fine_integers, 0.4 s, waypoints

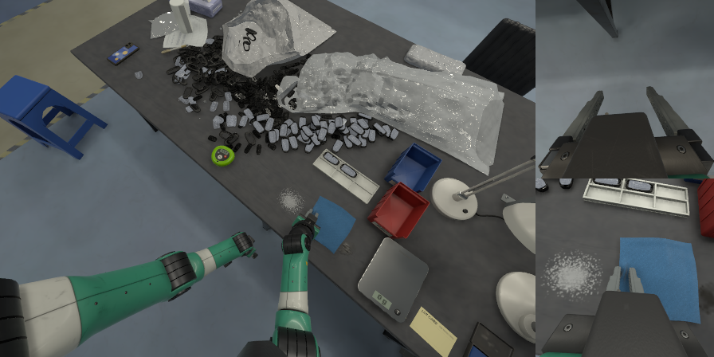R 474 11 767, 64 4 -76, 7 -100 0, 14. L 219 130 606, 0 0 -100, 0 -100 0, 80. Base. Camera 242 36 1542, 27 24 -93, 65 -76 0
47406,1068,76748,-29296,-1045,-10708,1438,21949,13028,60571,31411,-1,0,8000,0,0,0

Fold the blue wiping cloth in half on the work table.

47428,186,76636,-29264,-1022,-10659,857,21923,13066,60570,31416,-1,0,8000,-4,2,0
